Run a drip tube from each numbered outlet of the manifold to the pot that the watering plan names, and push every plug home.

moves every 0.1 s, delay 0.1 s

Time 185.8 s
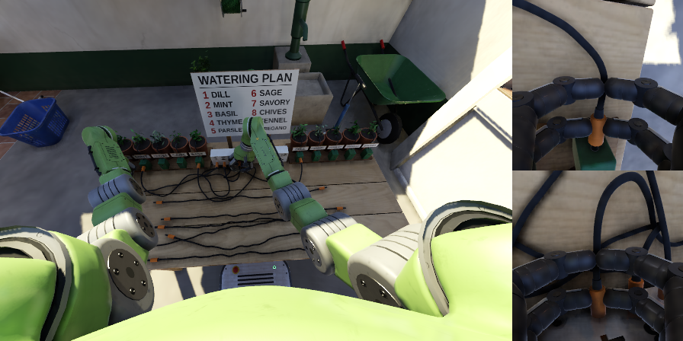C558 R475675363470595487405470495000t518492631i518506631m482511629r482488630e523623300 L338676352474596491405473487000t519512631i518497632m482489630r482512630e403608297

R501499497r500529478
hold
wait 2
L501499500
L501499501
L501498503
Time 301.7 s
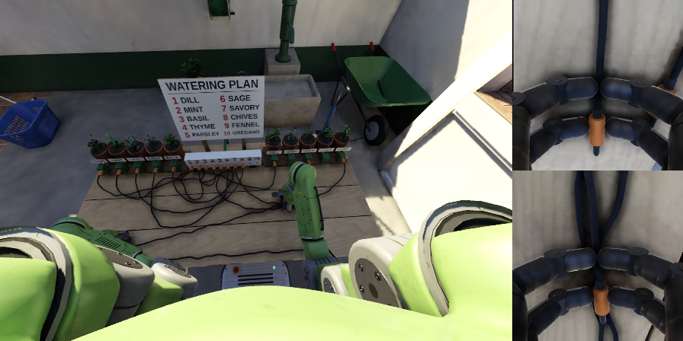C558 R531689325494600498473500596000t519493632i518508633m482516631r482488632e544646252 L362691275502600497527497404000t518508632i518492632m482487629r482512630e431641250

Rt500518483i500470474m500472479r500531475 Lt500480483i500530473m500528479r500472479
Rt499520483i500469472m500471478r500531474 Lr500473480
hold
hold
Rr500530475 Lt500479483
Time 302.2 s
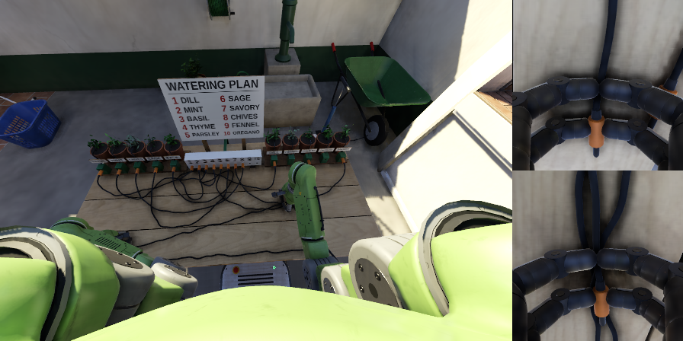C558 R531689325494600498473500596000t518492631i518507632m482514630r482491631e544646252 L362691275503600497527497404000t518508631i518493631m482488629r482511629e431641250

hold
hold
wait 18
R501497500e500507504 L501495500500501501500e500506500
R502494501500499499500 L503491501500502502500
R502489501500498498500 L505486503500504503500
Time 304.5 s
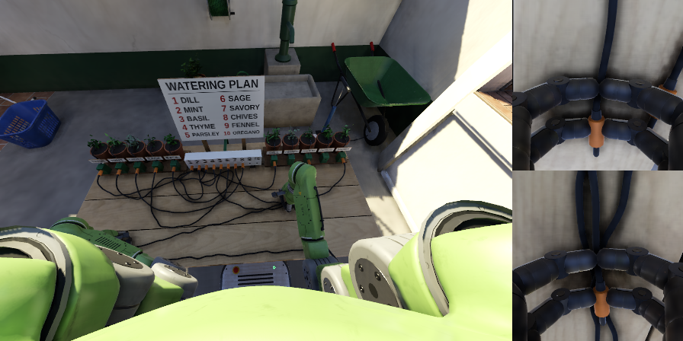C558 R531686325494600498473500596000t518492631i518507632m482514630r482491631e544646253 L362689276501600498526497404000t518508631i518493631m482488629r482511629e432641250

R503483502501496497500 L506482505500506504500
R504481502501496496500 L510480506501507505500
R505480502501495496500 L512477507501507505500
R505481502501494497500 L513478508501508504500
R506482503501494498500 L513480509500509503500
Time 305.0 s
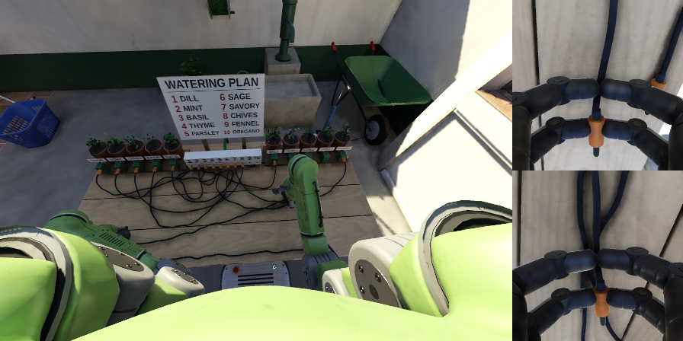C558 R533677327500600500466500594000t518492631i518507632m482514630r482491631e544642256 L366679279493600499516500401000t518508631i518493631m482488629r482511629e437639248

R508484505501494499500t501520483 L516484510500509502500
R509486506502493499500 L521486513501509502500
R512487507502491500500e501487502 L527488516501511501500
R514486508502490500500t500520483 L533488519500512501500e515496493
R516486510502489500500 L538488522500513501500
